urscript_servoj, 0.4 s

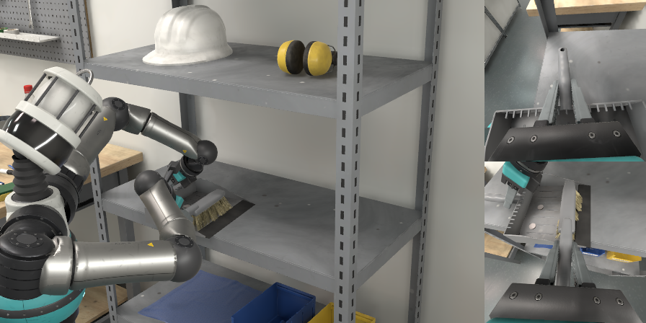R joints 74 -14 -82 98 -137 71 60, 301 322 59, 32 64 -70, 80 -57 -16, 22. L joints -43 119 10 86 -90 99 149, 238 556 39, -59 46 -66, 62 78 0, 22. Torso joints 241. Camera 305 -1161 763, 10 93 -35, 99 -12 -4
servoj([1.2924, -0.2426, -1.4311, 1.7020, -2.3870, 1.2360, 1.0425]) # right
rq_move(186) # right
servoj([-0.7427, 2.0714, 0.1697, 1.5086, -1.5629, 1.7299, 2.6023]) # left
rq_move(186) # left
set_torso([0.241])

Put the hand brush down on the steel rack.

servoj([1.3741, -0.1649, -1.3785, 1.6804, -2.2853, 1.2643, 0.9108]) # right
rq_move(255) # right
servoj([-0.7563, 2.0810, 0.1734, 1.5037, -1.5590, 1.7335, 2.6036]) # left
rq_move(255) # left
